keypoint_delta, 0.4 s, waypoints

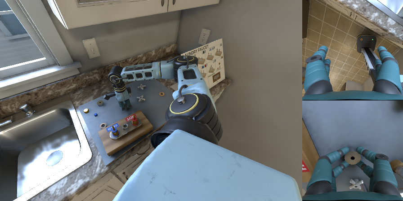R -158 536 453, 0 100 0, -50 0 87, 15, tips 19 -16 130, 19 16 130, -19 16 130, -19 -16 130. L -411 237 -230, 0 100 0, 45 0 89, 112, tips 19 66 131, 19 -66 131, -19 -66 131, -19 66 131. Base. Head -63 47. Camera 566, 0 73 68, 100 0 0

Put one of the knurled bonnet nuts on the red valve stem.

R500439500492499513507499487t500505498i500491497m500492497r500509497 L500500500 B500500500
